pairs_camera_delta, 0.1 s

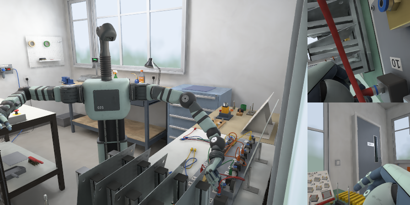R -614 104 877, 79 51 -35, -26 -23 -94, 17, tips 12 19 104, 13 60 105, 6 36 62, -8 34 55. L 263 344 861, 32 81 -50, 87 -3 50, 4, tips 12 -29 104, 13 -53 106, 5 -38 53, -8 -36 46. Base. Camera 632, -1 -97 -25

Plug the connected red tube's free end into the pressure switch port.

R: position x=+0 y=+0 z=+0 grip=-1 thumb thumb_x=+0 thumb_y=+0 thumb_z=+0 index index_x=+0 index_y=-1 index_z=+0 middle middle_x=+0 middle_y=+0 middle_z=-1 ring ring_x=+0 ring_y=+0 ring_z=+0 | L: position x=-5 y=-14 z=+7 grip=+1 thumb thumb_x=+0 thumb_y=+2 thumb_z=+0 index index_x=+0 index_y=+0 index_z=-1 middle middle_x=+0 middle_y=+0 middle_z=+0 ring ring_x=+0 ring_y=+0 ring_z=+0 | base forward=+0 left=+0 turn_left=+0.0
